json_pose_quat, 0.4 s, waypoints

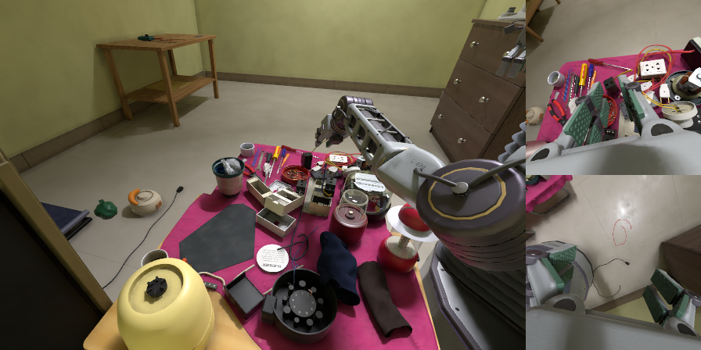R 465 -365 381, 0 0 -100, 0 -100 0, 112. L 695 225 178, 65 -26 -71, -45 -89 -9, 28. Camera 128 787 567, 71 -40 -58, -48 -88 0
{"right": {"position": [0.465, -0.365, 0.381], "rotation": [0.000, -1.000, 0.000, 0.001], "gripper": 0.112}, "left": {"position": [0.695, 0.225, 0.178], "rotation": [0.049, 0.895, -0.230, 0.378], "gripper": 0.028}}

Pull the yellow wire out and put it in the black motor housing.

{"right": {"position": [0.465, -0.366, 0.381]}, "left": {"position": [0.711, 0.227, 0.164], "rotation": [0.046, 0.793, -0.445, 0.413]}}
